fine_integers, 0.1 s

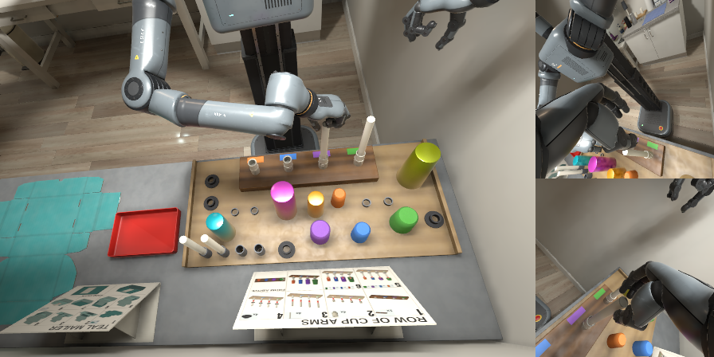R 384 136 293, -2 3 -100, -18 98 4, 33, tips 16 22 123, 26 71 125, 6 71 124, -13 42 59. L 324 360 472, 2 0 -100, 77 64 1, 42, tips 17 -17 124, 26 -76 125, 6 -76 125, -13 -41 67. Base. Camera 848 23 948, -44 -9 -89, 9 99 -14
38379,13563,29258,2836,-31134,-555,3255,1631,2162,12323,2568,7058,12461,560,7075,12399,-1339,4169,5947,32393,36030,47159,13219,28316,80,4230,1674,-1732,12360,2619,-7619,12514,560,-7605,12473,-1314,-4062,6679,0,0,0

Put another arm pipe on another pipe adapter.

38862,12762,32843,2293,-31184,-556,4034,1631,1871,12319,2587,7536,12442,560,7499,12382,-1339,4069,6447,32387,36049,47151,13218,28315,77,4258,1722,-1691,12359,2660,-7694,12508,560,-7562,12477,-1316,-4062,6689,5,0,-4
